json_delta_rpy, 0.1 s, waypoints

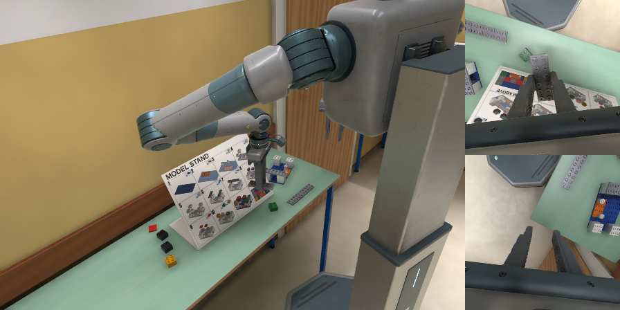R 362 -200 208, 0 0 -100, 83 56 0, 39. L 327 199 160, 0 0 -100, -62 78 0, 31. Base. Camera -449 701 853, 76 -39 -52, -49 -87 -8

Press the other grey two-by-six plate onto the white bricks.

{"right": {"position": {"x": -0.4, "y": 0.2, "z": 0.2}, "rotation": {"roll": 0.2, "pitch": 0.2, "yaw": -0.6}, "grip": 0.30}, "left": {"position": {"x": 53.4, "y": -75.5, "z": 7.9}, "rotation": {"roll": -0.2, "pitch": -0.2, "yaw": 0.1}, "grip": 0.00}, "base": {"forward": 0.0, "left": -0.4, "turn_left": 0.0}}
